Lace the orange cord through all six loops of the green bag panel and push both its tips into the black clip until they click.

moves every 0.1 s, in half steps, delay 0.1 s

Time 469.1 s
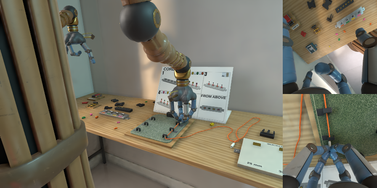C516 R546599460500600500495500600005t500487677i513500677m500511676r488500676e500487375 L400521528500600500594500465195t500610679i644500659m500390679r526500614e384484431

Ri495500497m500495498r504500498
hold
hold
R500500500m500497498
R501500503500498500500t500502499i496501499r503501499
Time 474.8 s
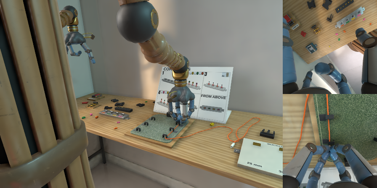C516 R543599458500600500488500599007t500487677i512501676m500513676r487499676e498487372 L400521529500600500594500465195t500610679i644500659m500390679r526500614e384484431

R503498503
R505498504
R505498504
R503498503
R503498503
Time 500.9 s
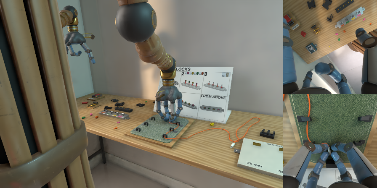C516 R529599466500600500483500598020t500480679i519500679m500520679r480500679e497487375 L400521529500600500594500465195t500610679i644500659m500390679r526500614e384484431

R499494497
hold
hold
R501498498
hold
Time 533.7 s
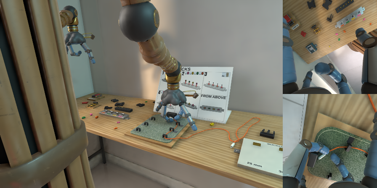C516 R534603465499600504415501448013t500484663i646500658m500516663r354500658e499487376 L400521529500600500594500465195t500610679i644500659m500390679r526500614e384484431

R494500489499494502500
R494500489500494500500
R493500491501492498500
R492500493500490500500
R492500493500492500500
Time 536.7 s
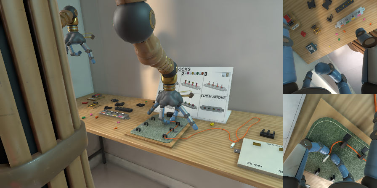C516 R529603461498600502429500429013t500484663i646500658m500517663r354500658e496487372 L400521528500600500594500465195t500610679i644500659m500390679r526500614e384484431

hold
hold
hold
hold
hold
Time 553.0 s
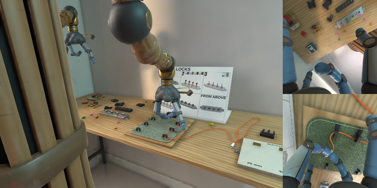C516 R526597461499600504408500461000t500490663i632500668m500510663r398500682e493488368 L400521529500600500594500465195t500610679i644500659m500390679r526500614e384484431

Rr499500500
Rr503500501
hold
hold
Rr503500501
Rr503500501
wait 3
Rr499500499
Rr501500500
hold
Rr502500500
hold
hold
Rr502500500
hold
hold
Rr502500500
hold
Rr502500500
Rr502500500
Rr502500500
Rr502500500
Rr502500500
hold
hold
Rr502500500
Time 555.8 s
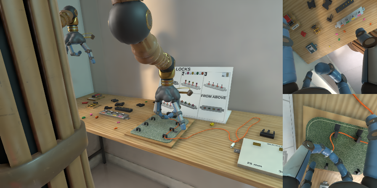C516 R526597461499600504408500461000t500490663i632500668m500510663r413500683e493488368 L400521529500600500594500465195t500610679i644500659m500390679r526500614e384484431

hold
Rr502500500
Rr502500500
hold
Rr502500500
hold
hold
hold
Rr502500500
hold
hold
hold
Rr501500500
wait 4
Rr503500500
hold
Rr503500500
Rr503500500
Rr503500500
Rr503500500
Rr503500500
hold
hold
Rr503500500
Rr503500500
Rr503500500
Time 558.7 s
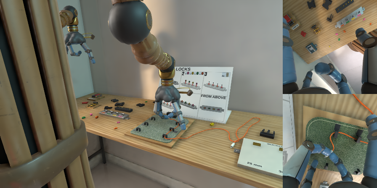C516 R526597461499600504408500461000t500490663i632500668m500510663r426500683e493488368 L400521529500600500594500465195t500610679i644500659m500390679r526500614e384484431

Rr503500500
Rr503500500
Rr503500500
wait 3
Ri501500499r501500500
hold
hold
Ri501500499
hold
hold
Ri501500499
hold
hold
Ri501500499
hold
hold
Ri501500499
hold
Ri501500499
Ri502500499
hold
hold
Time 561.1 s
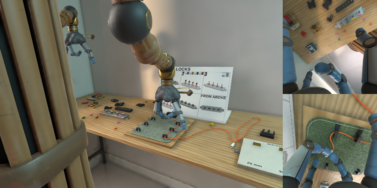C516 R526597461499600504408500461000t500490663i637500663m500510663r430500683e493488368 L400521529500600500594500465195t500610679i644500659m500390679r526500614e384484431

R501498498500502500500
R503498499500504500500
R507496499502506501500
R510492497502508501500
R510492497500510500500
R507494499500510500500
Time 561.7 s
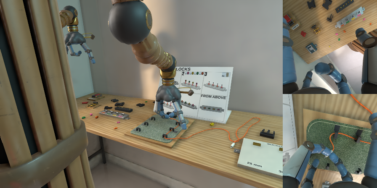C516 R528596461499600504406500465000t500490663i637500663m500510663r430500683e493488367 L400521529500600500594500465195t500610679i644500659m500390679r526500614e384484431

R507494499500510500500
R510492497500510500500
R510492497500508500500
R510492497500508500500
R509492499500510500500
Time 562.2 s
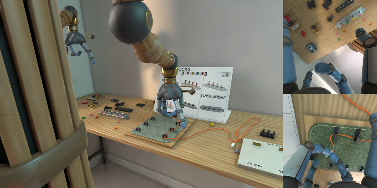C516 R530594461499600504404500474000t500490663i637500663m500510663r430500683e494488367 L400521529500600500594500465195t500610679i644500659m500390679r526500614e384484431

R509492499500510500500
R509494499500514500500i501500499m500498499
R508496501501516498500
R506498502501520498500r499497500
R505498504500522500500i501500499m500499499
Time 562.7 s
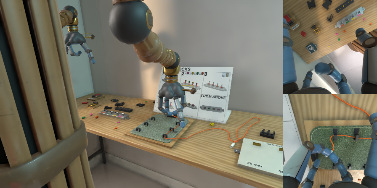C516 R532593461500600504401500485000t500490663i638500663m500510663r433505683e494488367 L400521528500600500594500465195t500610679i644500659m500390679r526500614e384484431

R501500498500494500500t500501499r496494500
Rt500502499r498498500
hold
Ri501500499
hold
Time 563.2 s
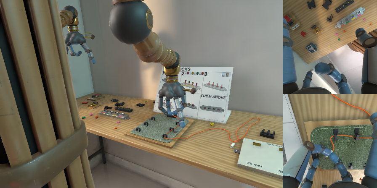C516 R533593461500600505401500486000t500491663i639500662m500511663r431500683e494488367 L400521529500600500594500465195t500610679i644500659m500390679r526500614e384484431

hold
R499498497i501500499r501500500
R501496498
R503496497500502500500
R506494496502506501500
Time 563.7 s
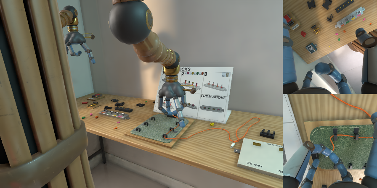C516 R533592461500600505401500486000t500491663i640500661m500511663r432500683e494488367 L400521529500600500594500465195t500610679i644500659m500390679r526500614e384484431

R503494497502510501500
R503496499502516501500
R502498501500520500500
R504500501500522500500
R503498503500522500500
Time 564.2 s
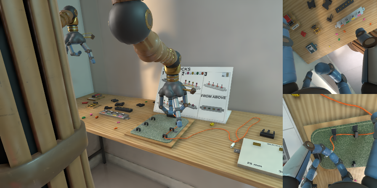C516 R534591461500600505400500500000t500491663i640500661m500511663r432500683e494488367 L400521528500600500594500465195t500610679i644500659m500390679r526500614e384484431

R503498503500520500500
R501498503501520498500
R502500501501522498500
R502500501500522500500
R502498501500522500500
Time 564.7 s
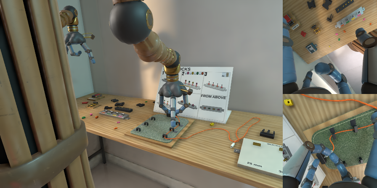C516 R535592462502600505402501521000t500491663i640500661m500511663r432500683e494488368 L400521529500600500594500465195t500610679i644500659m500390679r526500614e384484431

R503498503500520500500
R502500505500520500500
R502500505500522500500
R502498505502522501500
R500498504502522501500
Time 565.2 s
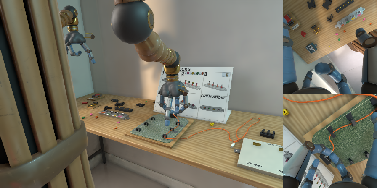C516 R535592464503600505409501541000t500491663i640500661m500511663r432500683e495488369 L400521529500600500594500465195t500610679i644500659m500390679r526500614e384484431

R500498504500522500500
R500500504500518500500
R499502504500512500500
R497504503500508500500
R497506503
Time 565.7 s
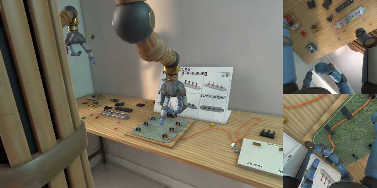C516 R535592466503600505417500556000t500491663i640500661m500511663r432500683e496488371 L400521529500600500594500465195t500610679i644500659m500390679r526500614e384484431

R497508503
R495508502500500500500
R495506502
R495506502
R495508502
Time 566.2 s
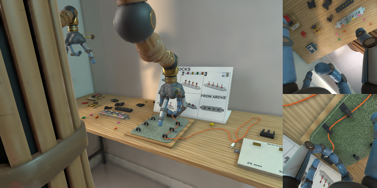C516 R534595467503600504418500557000t500491663i640500661m500511663r432500683e496487372 L400521529500600500594500465195t500610679i644500659m500390679r526500614e384484431

R495508502
R494508500
R494508500
R493506501
R495506502
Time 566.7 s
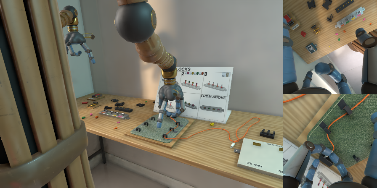C516 R533597468503600504418500557000t500491663i640500661m500511663r432500683e497487374 L400521529500600500594500465195t500610679i644500659m500390679r526500614e384484431

R496508500
R496506499
R498502499
hold
hold
hold
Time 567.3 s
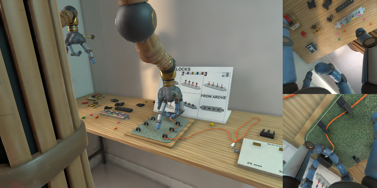C516 R532599468503600504418500557000t500491663i640500661m500511663r432500683e497487375 L400521529500600500594500465195t500610679i644500659m500390679r526500614e384484431

hold
R498500499
R498502499
R500502500
R500502500
R500502500
R500502500
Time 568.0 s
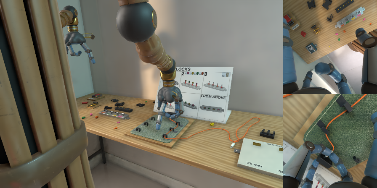C516 R531600469503600504418500557000t500491663i640500661m500511663r432500683e497487375 L400521529500600500594500465195t500610679i644500659m500390679r526500614e384484431

hold
R500502500
R500502500
R500502500
hold
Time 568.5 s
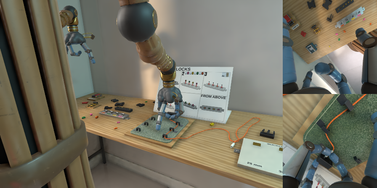C516 R532601469503600504418500557000t500491663i640500661m500511663r432500683e498487376 L400521529500600500594500465195t500610679i644500659m500390679r526500614e384484431

hold
hold
hold
R501500498
R500500500
R502500501
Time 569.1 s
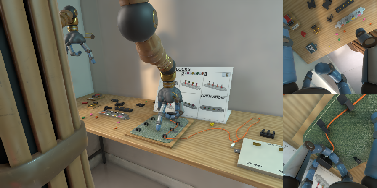C516 R532601469503600504418500557000t500491663i640500661m500511663r432500683e498487376 L400521528500600500594500465195t500610679i644500659m500390679r526500614e384484431

R502498501
R502498501
R502498501
R502498501
R502498501
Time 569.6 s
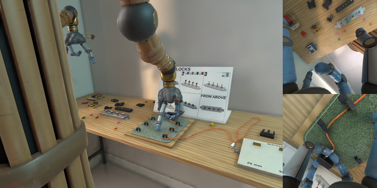C516 R532601470503600504418500557001t500491663i640500661m501511663r432500683e498487377 L400521528500600500594500465195t500610679i644500659m500390679r526500614e384484431

R501498503
hold
hold
R501500498r499500499
hold
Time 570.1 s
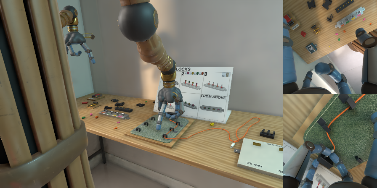C516 R532601470503600504418500557001t500491663i640500661m501511663r432500683e498487378 L400521529500600500594500465195t500610679i644500659m500390679r526500614e384484431

hold
hold
Rr499500499
hold
hold
hold
hold
Rr498500499
hold
hold
Rr498500499
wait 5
